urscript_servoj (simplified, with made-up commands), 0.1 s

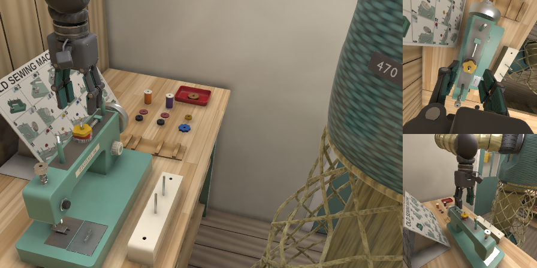R joints 100 82 65 126 82 77 -6, 536 -433 289, 0 0 -100, -77 64 0, 55. Torso joints 843. Base. Camera 634 264 694, -41 -70 -58, -89 45 9
servoj([1.7463, 1.4332, 1.1336, 2.1956, 1.4295, 1.3408, -0.1069])
rq_move(130)
set_torso([0.843])
set_base([0.000, 0.000, 0.0000])

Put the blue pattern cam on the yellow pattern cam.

servoj([1.7715, 1.5143, 1.1356, 2.2222, 1.4330, 1.3771, -0.1602])
set_base([0.000, 0.000, 0.0002])
